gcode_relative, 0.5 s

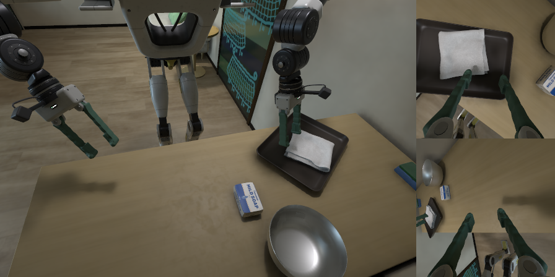R 631 -299 997, 40 44 -80, -4 -87 -50, 60. L 684 284 956, 33 18 -93, 49 -87 0, 70. Camera 1045 -147 1429, -64 24 -73, 28 96 7

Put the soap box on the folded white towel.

T1 G91 G1 X0.0 Y-0.1 Z0.0
T2 G91 G1 X13.8 Y-19.1 Z3.5 A0.1 B-1.1 C-3.8 S76.0
